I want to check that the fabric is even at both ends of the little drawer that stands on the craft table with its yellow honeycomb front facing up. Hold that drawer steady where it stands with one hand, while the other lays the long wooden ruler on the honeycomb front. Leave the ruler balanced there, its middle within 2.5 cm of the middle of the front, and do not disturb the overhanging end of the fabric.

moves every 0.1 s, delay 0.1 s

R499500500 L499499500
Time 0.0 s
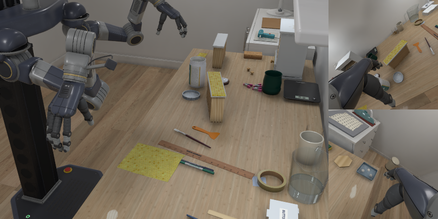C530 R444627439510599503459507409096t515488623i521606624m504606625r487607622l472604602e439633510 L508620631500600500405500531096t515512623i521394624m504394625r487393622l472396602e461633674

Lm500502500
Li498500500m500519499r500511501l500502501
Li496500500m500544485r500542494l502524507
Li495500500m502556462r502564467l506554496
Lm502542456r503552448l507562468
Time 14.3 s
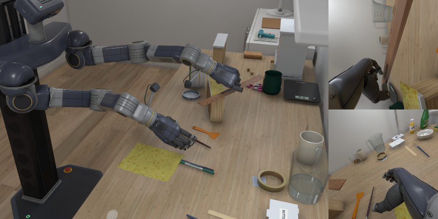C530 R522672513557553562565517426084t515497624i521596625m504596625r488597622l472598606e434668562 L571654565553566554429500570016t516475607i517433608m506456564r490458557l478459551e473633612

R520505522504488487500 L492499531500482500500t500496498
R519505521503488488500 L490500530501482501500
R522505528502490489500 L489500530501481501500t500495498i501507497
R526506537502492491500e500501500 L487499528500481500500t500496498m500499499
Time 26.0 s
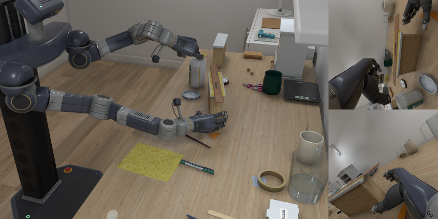C530 R548680555539521589592487463092t515494624i521600626m504600625r487601622l472600605e436672555 L531638603532565569409500542029t515484607i516423608m506457574r490460566l479461560e471625651

R476492462e502504491
R478493465
R482493471
R486495478
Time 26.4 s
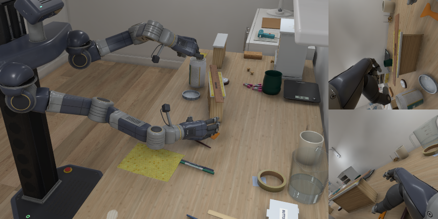C530 R537677537540521589592487462092t515494624i521600626m504600625r487601622l472600605e436674552 L531638603532565569409500542029t515484607i516423608m506457574r490460566l479461560e471625651

R492497488
hold
R498499500
hold
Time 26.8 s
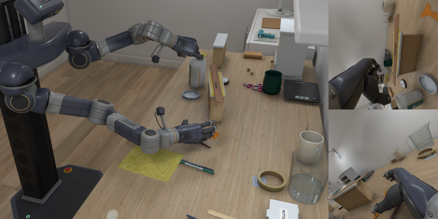C530 R534676533539521590592487463092t515494624i521600626m504600625r487601622l472600605e436675551 L531638603532565569409500542029t515484607i516423608m506457574r490460566l479461560e471625651

hold
hold
hold
hold
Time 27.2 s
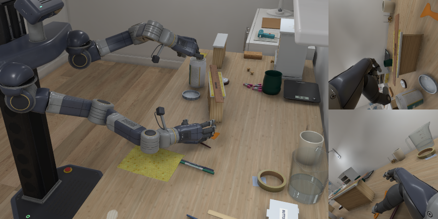C530 R534676532539521590592487463092t515494624i521600626m504600625r487601622l472600605e436675551 L531638603532565569409500542029t515484607i516423608m506457574r490460566l479461560e471625651

hold
hold
hold
hold
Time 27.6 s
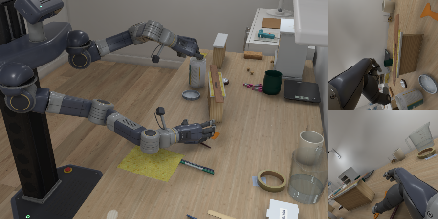C530 R534676532539521590592487463092t515494624i521600626m504600625r487601622l472600605e436675551 L531638603532565569409500542029t515484607i516423608m506457574r490460566l479461560e471625651

done
